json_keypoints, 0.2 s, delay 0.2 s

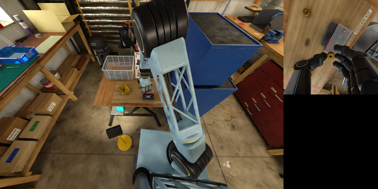R 587 248 131, 0 0 -100, -86 -50 0, 23, tips 0 -24 176, 30 17 178, 0 22 179, -30 19 177. Camera 12 211 871, 57 6 -82, 11 -99 0
{"arm": {"points": [587.3, 247.8, 251.0, 605.9, 258.8, 131.0, 568.9, 237.2, 130.9], "thumb": [0.0, -23.7, 176.2], "index": [30.3, 17.3, 177.5], "middle": [0.0, 22.5, 179.2], "ring": [-30.3, 18.8, 177.3]}}

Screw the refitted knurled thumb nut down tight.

{"arm": {"points": [587.1, 247.9, 250.7, 612.1, 262.6, 130.7, 562.2, 233.5, 130.7], "thumb": [0.0, -32.7, 175.3], "index": [30.3, 28.1, 177.6], "middle": [0.0, 29.0, 178.0], "ring": [-30.3, 27.6, 177.3]}}
